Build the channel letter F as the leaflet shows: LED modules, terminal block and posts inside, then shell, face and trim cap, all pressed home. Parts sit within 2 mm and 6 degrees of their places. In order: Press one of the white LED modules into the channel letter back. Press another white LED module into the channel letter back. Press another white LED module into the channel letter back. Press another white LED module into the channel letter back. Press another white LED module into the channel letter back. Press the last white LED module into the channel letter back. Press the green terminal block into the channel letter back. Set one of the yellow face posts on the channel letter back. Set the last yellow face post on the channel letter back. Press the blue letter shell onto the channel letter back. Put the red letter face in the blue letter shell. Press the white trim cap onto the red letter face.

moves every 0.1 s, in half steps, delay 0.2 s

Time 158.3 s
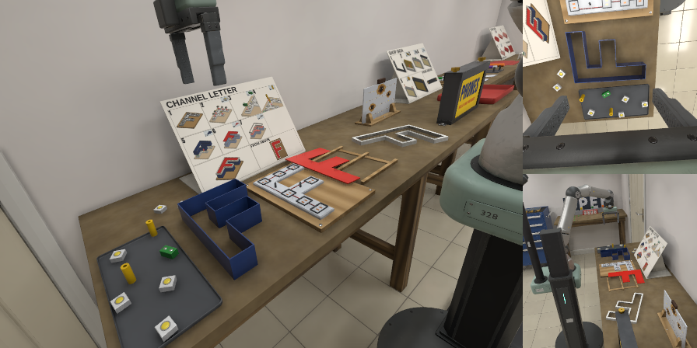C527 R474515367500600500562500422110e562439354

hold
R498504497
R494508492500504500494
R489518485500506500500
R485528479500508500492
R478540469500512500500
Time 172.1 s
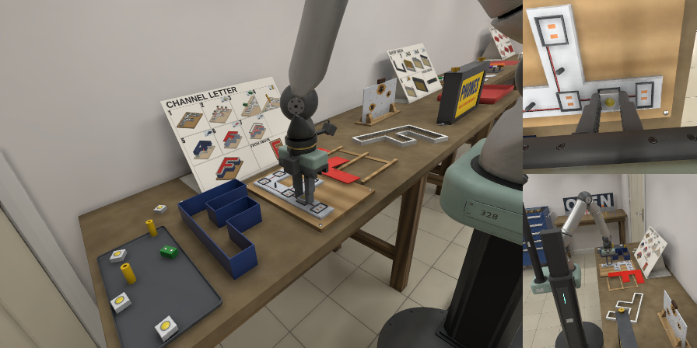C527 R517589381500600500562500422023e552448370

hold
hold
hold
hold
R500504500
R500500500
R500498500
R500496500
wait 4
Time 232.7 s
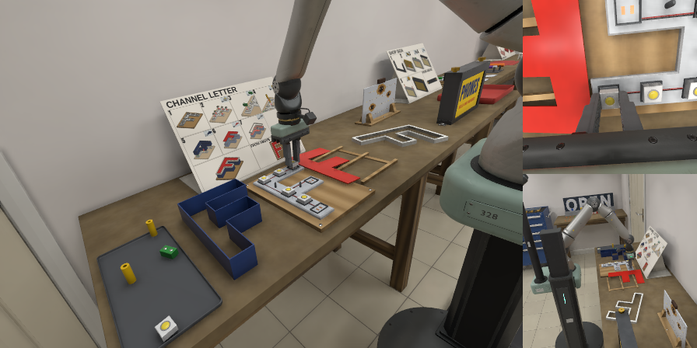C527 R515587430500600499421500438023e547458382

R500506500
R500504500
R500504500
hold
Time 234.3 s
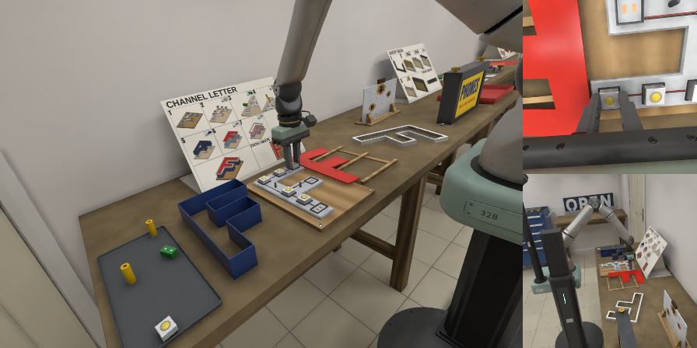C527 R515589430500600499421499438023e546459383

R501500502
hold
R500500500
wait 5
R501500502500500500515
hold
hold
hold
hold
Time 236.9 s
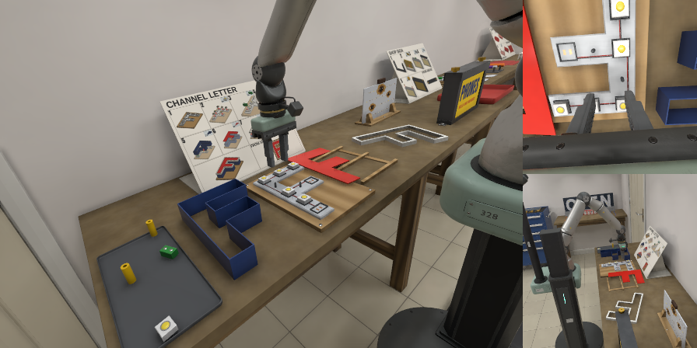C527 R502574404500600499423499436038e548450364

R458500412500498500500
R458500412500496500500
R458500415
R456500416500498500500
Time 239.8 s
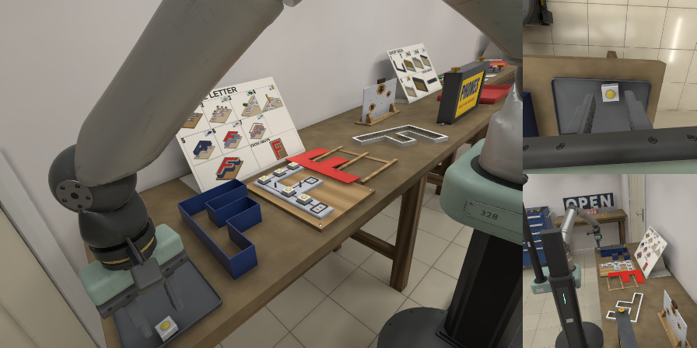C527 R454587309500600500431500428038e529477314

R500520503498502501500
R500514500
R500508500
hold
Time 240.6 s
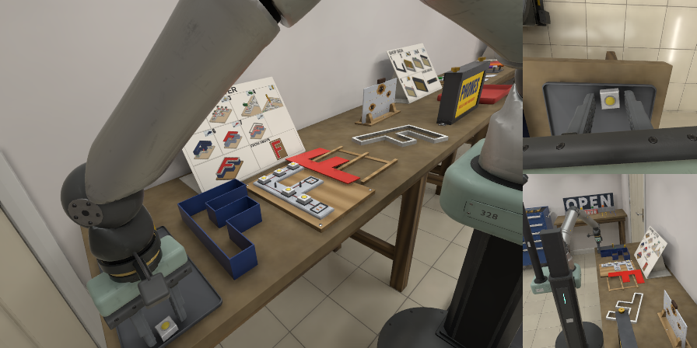C527 R454592309500600499430499429038e527480314

hold
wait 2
R500492500
R501480502
R501464502
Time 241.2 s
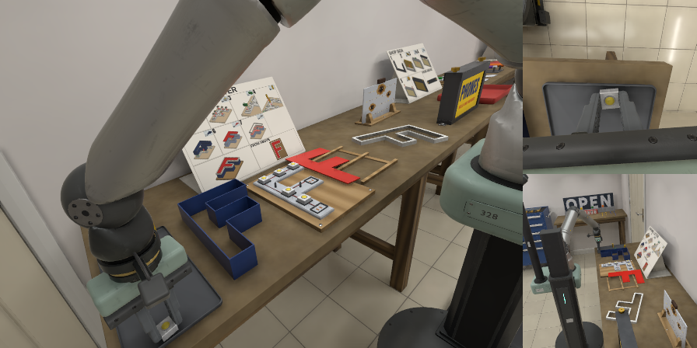C527 R454593309500600499430499429023e527480314

R501450502
R507438510
R517434523
R533452545
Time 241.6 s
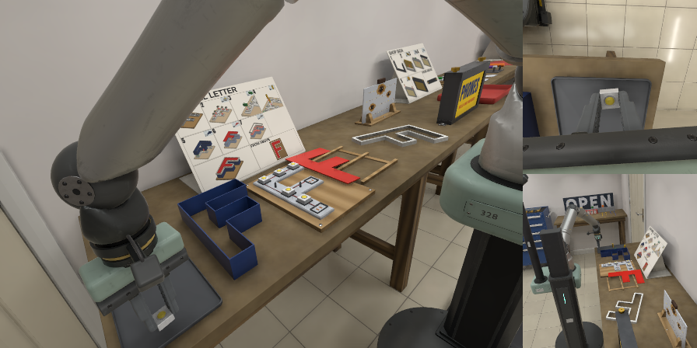C527 R454587309500600499430499429023e529476315

R548474566502502499500
R555488576502504499500
R555494576500504500500
R557498578
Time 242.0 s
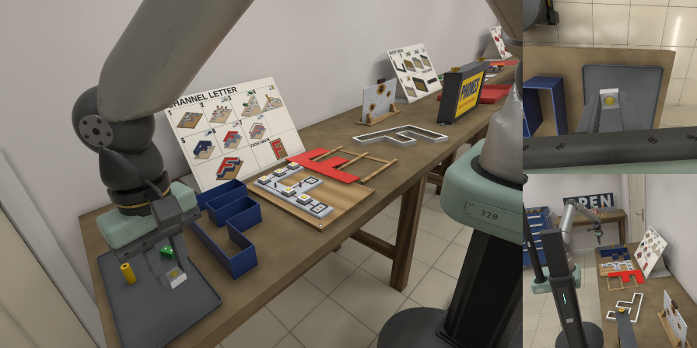C527 R460575317500600499430499429023e536464319

R557500578500504500500
R557500578
R558500576500504497500
R557500575
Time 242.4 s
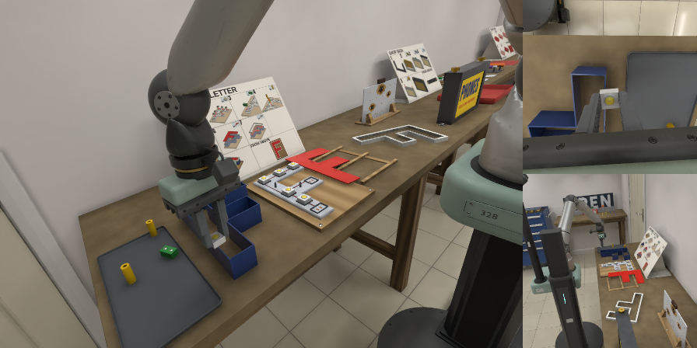C527 R472574334499600499428499431023e542455328

R555500576500502500500
R555500576500504500500
R557500575
R557500575502502499500
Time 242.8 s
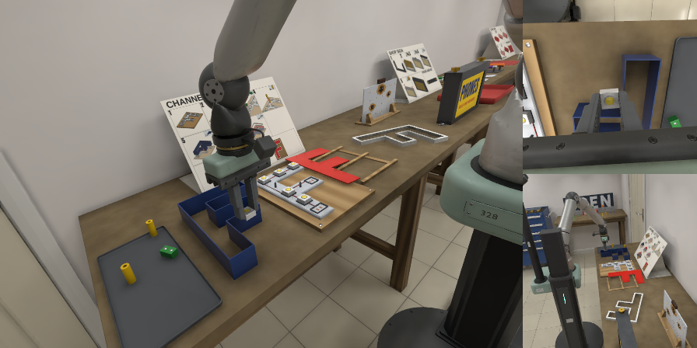C527 R485574351500600499426499432023e546449336

R558502576502504499500
R557502578500504500500
R558500579500504500500
R558500579
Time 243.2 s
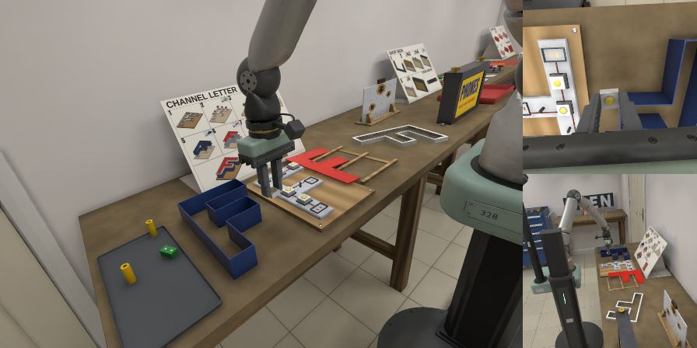C527 R500574370500600500424500435023e551445345

R558500576500502500500
R557498578500504500500
R555502576502504499500
R550518568
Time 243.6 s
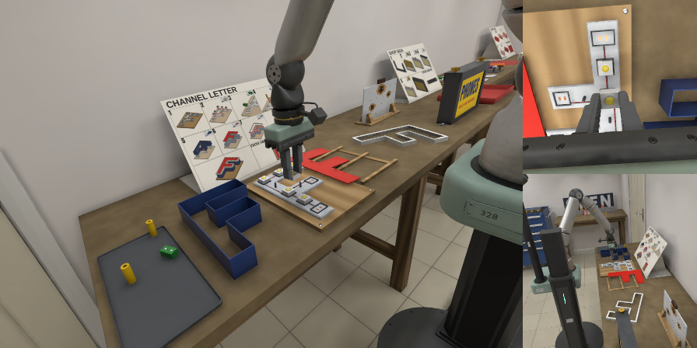C527 R513574388500600499423499436023e555443355

R541532557
R524542537
R511546515
R502538503
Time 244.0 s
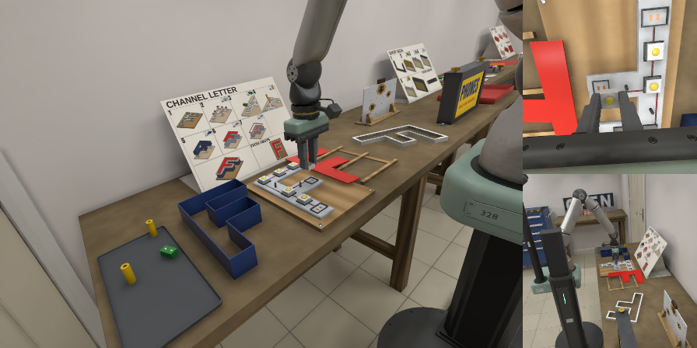C527 R523577402500600500422500438023e556444365

R501524502
R500510500
hold
R500500500
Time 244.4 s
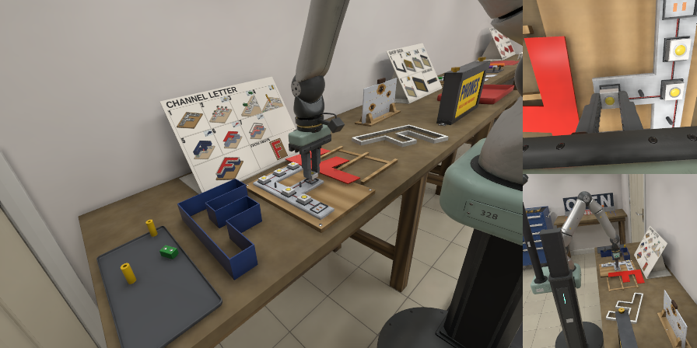C527 R525586405500600500422500438023e552448370

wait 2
R498502501
R497504502500502500500
R497506500
R499504498
R500504500
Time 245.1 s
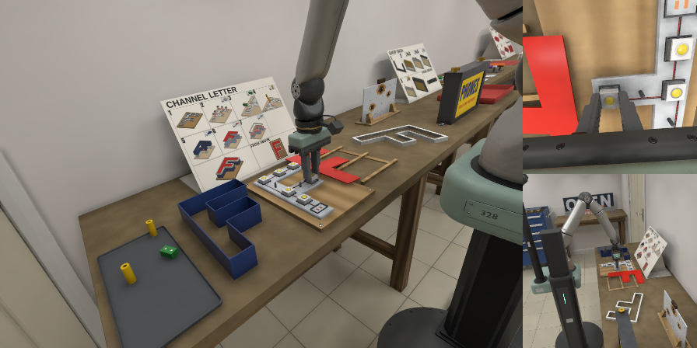C527 R525587405500600500422500438023e551449370

R500504500
R500506500
hold
R500504500
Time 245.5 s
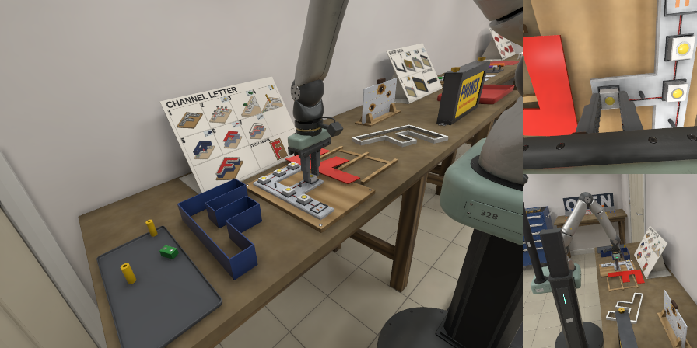C527 R524588405500600500421500438023e551450371

R500504500
R500506500
R498506501
R497508500
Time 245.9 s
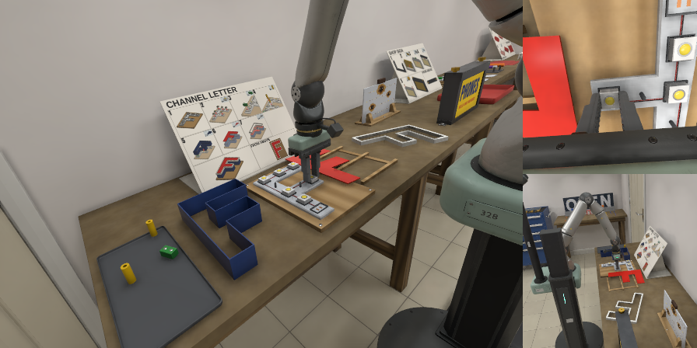C527 R525588405500600499421500439023e551450372

R497510500
hold
R498500501
hold
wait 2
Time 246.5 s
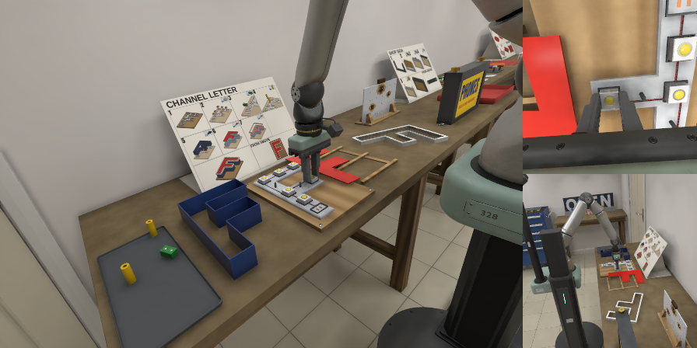C527 R525588405500600500421500439023e551450371

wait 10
R499498498
hold
R500500500
hold
hold
hold
hold
hold
R500500500500500500515
R500500500500500500513
hold
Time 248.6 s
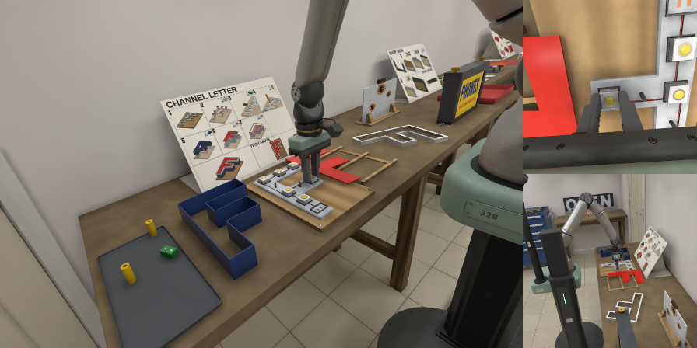C527 R525588405500600500421500438025e551450371

hold
R500498500
R498490501
R497478500
R496464498
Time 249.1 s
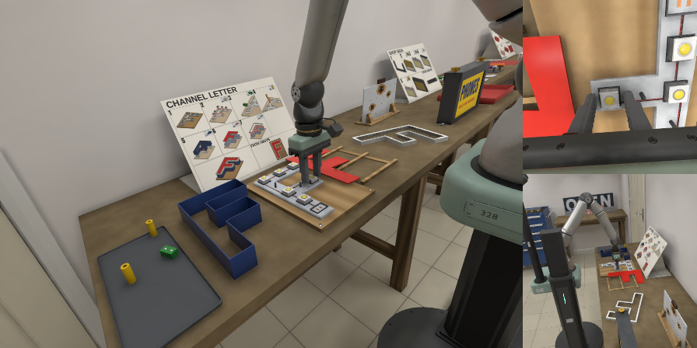C527 R525588405500600500421500438036e551450371

R491454494
R473452480500498500500
R453458470500494500500
R438474459500490500500
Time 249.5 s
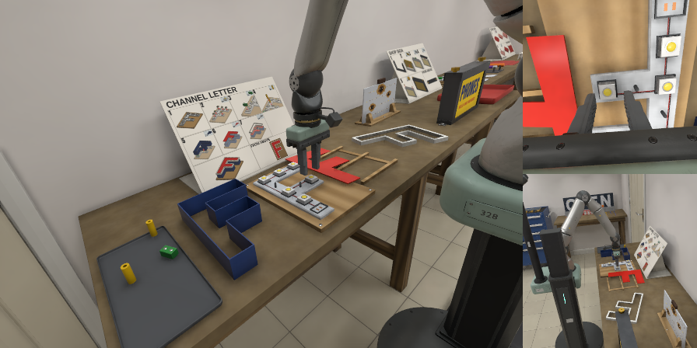C527 R524582405500600500421500439036e554446367

R427490451500488500500
R422496448500486500500
R422498448500486500497
R423500449500486500500
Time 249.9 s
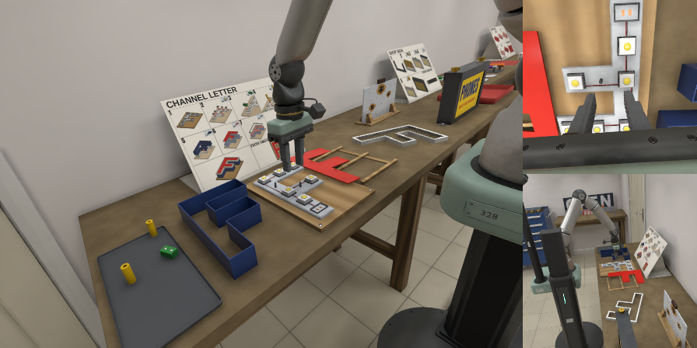C527 R510575396500600500425500433036e553445359

R422502448500484500500
R424500447500484500500
R422500448500486500500
R421500449500486503500
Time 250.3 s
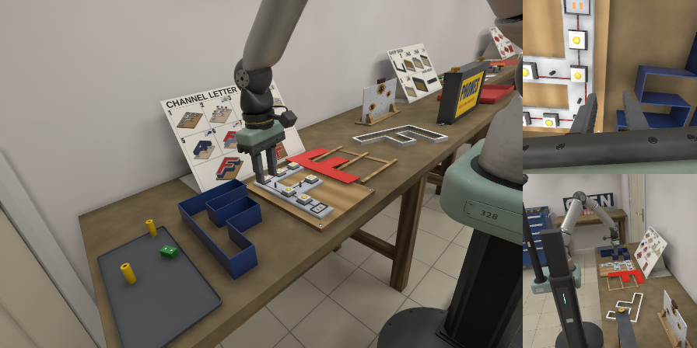C527 R495574386500600500432500426033e546449353

R423502449500486503500
R425502448500486500500
R421502449500486500500
R421500449500486500500
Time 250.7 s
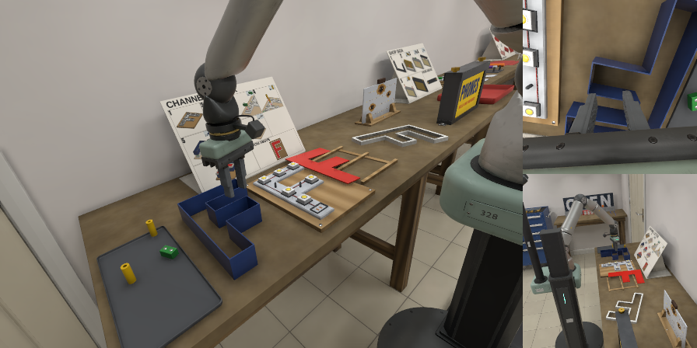C527 R478574374500600500441500419033e539456347

R423500449500486500500
R423500449500486503500
R426506453500486503500
R433518455500490500500
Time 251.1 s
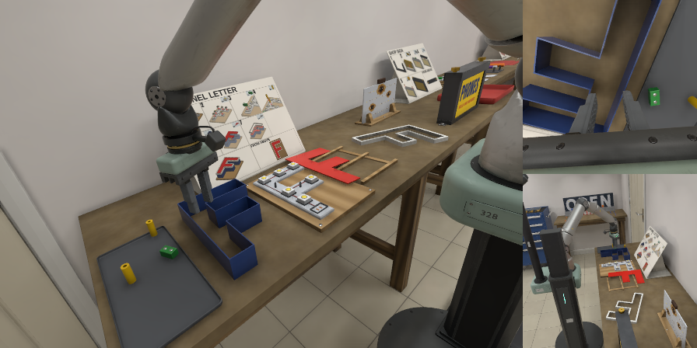C527 R460574363501600500451500413033e530465343

R445530461
R466540478
R486542491
R495534496
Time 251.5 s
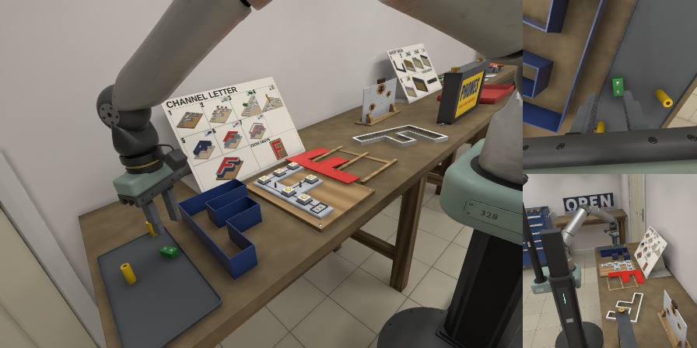C527 R443578351501600500458500409033e523478339

R499520498
R500510500
hold
hold
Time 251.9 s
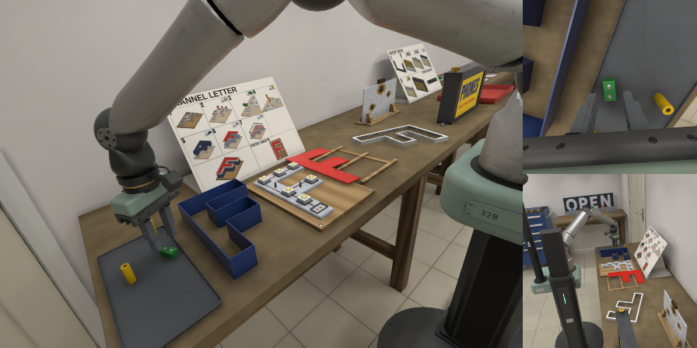C527 R441585350500600500458500409033e520483339

R500502500
R500506500
R500514500
R503518500
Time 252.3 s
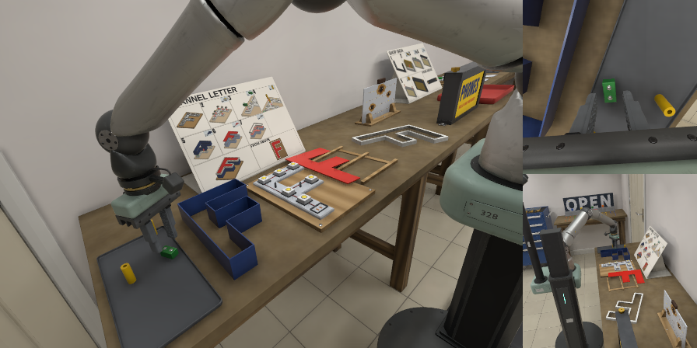C527 R441586350500600500458500409033e520484339

R503518500
R500518500
R500514500
R500510500
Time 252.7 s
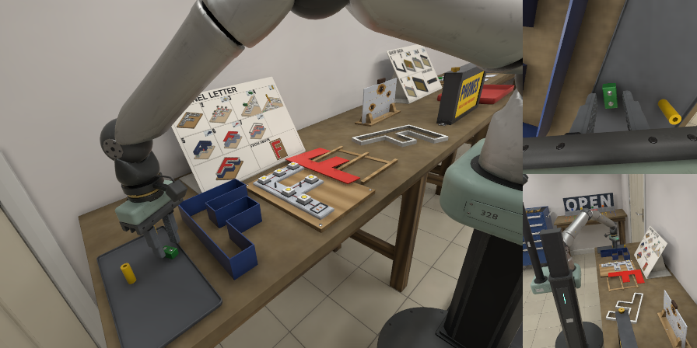C527 R442590350500600500458500409033e519485339

hold
hold
R500498500500498500467
hold
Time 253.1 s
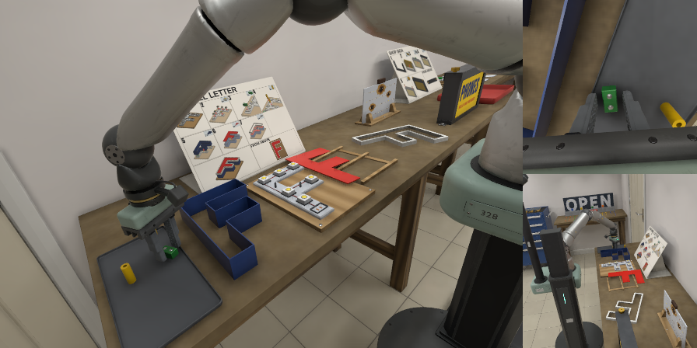C527 R442592350500600500458500409033e519487339

hold
hold
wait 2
R500492500
R500482500
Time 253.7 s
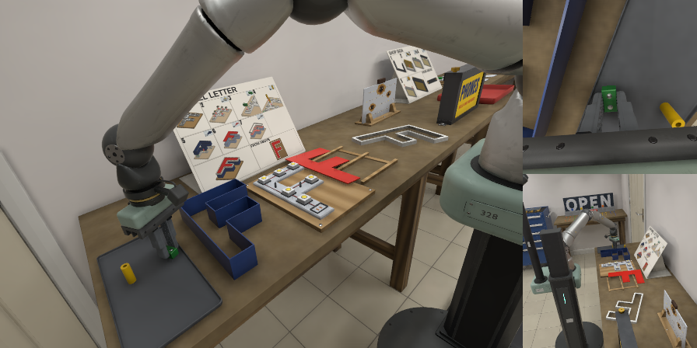C527 R442592350500600500459500409017e519487339

R500470500
R503458500
R508444501500496500500
R519438506500492500500
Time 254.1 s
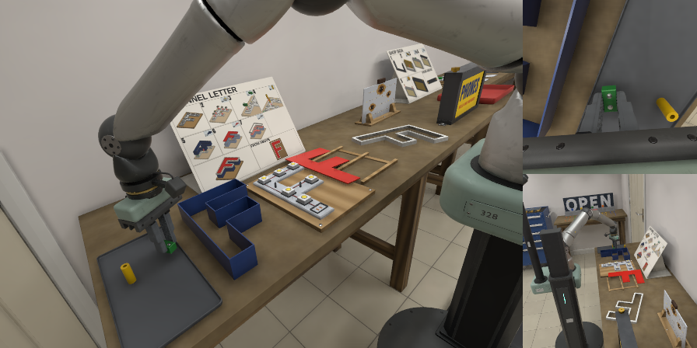C527 R442587350500600500459500409017e519484339

R544450513500482500500
R567468518500470500500
R577484521500468500500
R580494521499468498500
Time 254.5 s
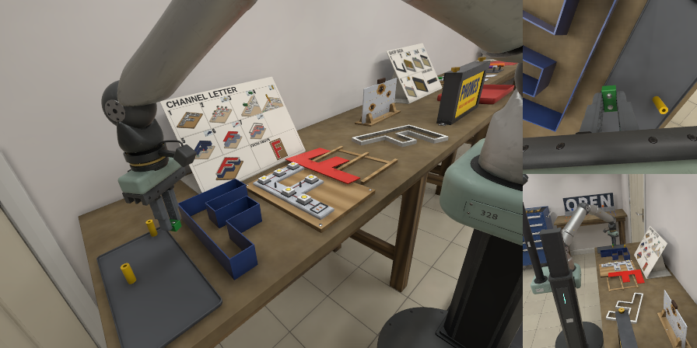C527 R449575352499600500469500405017e525473340

R581498520500466497500
R583498521502466499500
R583498521500468500500
R585500525499468498500
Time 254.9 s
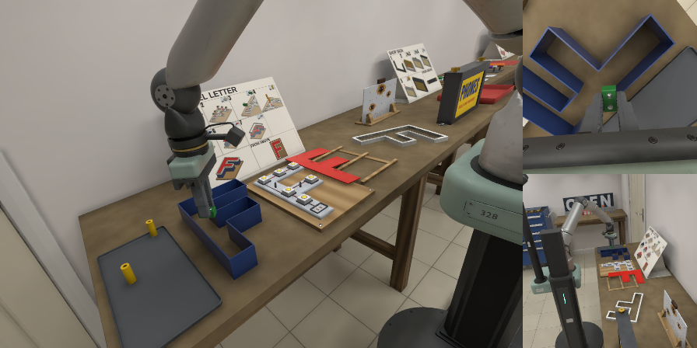C527 R465574356500600500491500400017e535459344

R584500523500466497500
R581500523502466499500
R581500523500468500500
R581500523500468500500
